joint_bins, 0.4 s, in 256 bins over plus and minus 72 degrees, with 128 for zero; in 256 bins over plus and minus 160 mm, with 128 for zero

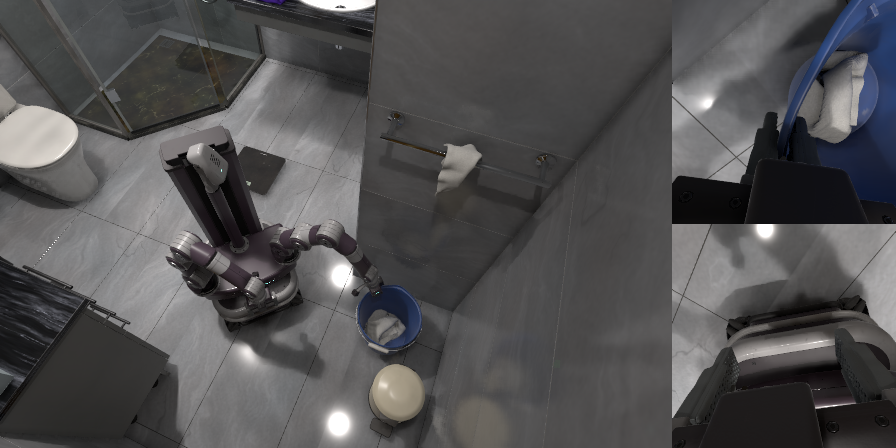R joints -42 -6 22 109 0 55 42, 286 15 385, 0 0 -100, 0 -100 0, 94. L joints 44 41 -6 114 -11 19 54, 366 502 233, 10 19 -98, 99 -4 10, 14. Torso joints 13. Camera 878 92 1950, -46 19 -87, 39 92 0

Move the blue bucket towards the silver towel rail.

128 128 128 128 128 128 128 255 133 140 124 107 132 140 119 1 128
